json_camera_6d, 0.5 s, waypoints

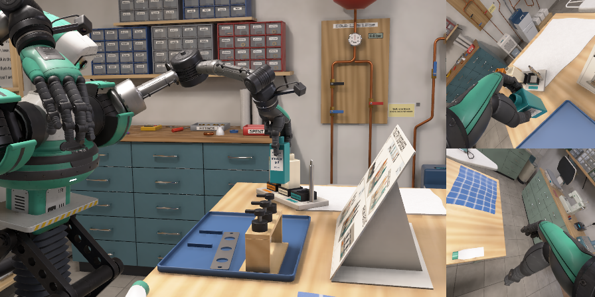R -242 -28 829, 3 99 16, 68 10 -73, 96, tips 15 -12 123, 21 106 124, 4 106 125, -13 107 122, -28 104 102. L 157 1 1456, 2 99 16, -46 15 -87, 39, tips 15 -18 124, 23 -72 126, 6 -72 126, -10 -42 56, -22 -41 51. Camera 435, -2 -99 -16
{"right": {"position": [-0.242, -0.028, 0.829], "rotation": [0.734, -0.130, 0.666, 0.678, 0.103, -0.727], "gripper": 0.096, "thumb": [0.015, -0.012, 0.123], "index": [0.021, 0.106, 0.124], "middle": [0.004, 0.106, 0.125], "ring": [-0.013, 0.107, 0.122], "little": [-0.028, 0.104, 0.102]}, "left": {"position": [0.157, 0.001, 1.456], "rotation": [0.887, 0.059, -0.459, -0.462, 0.145, -0.875], "gripper": 0.039, "thumb": [0.015, -0.018, 0.124], "index": [0.023, -0.072, 0.126], "middle": [0.006, -0.072, 0.126], "ring": [-0.010, -0.042, 0.056], "little": [-0.022, -0.041, 0.051]}}

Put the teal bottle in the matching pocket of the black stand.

{"right": {"position": [-0.243, -0.028, 0.829], "rotation": [0.734, -0.130, 0.666, 0.678, 0.102, -0.728], "gripper": 0.096, "thumb": [0.015, -0.012, 0.123], "index": [0.021, 0.106, 0.124], "middle": [0.004, 0.106, 0.125], "ring": [-0.013, 0.107, 0.122], "little": [-0.028, 0.104, 0.102]}, "left": {"position": [0.220, -0.076, 1.543], "rotation": [0.690, 0.102, -0.716, -0.723, 0.129, -0.679], "gripper": 0.024, "thumb": [0.016, -0.040, 0.120], "index": [0.022, -0.062, 0.124], "middle": [0.006, -0.061, 0.122], "ring": [-0.010, -0.042, 0.057], "little": [-0.021, -0.041, 0.051]}}
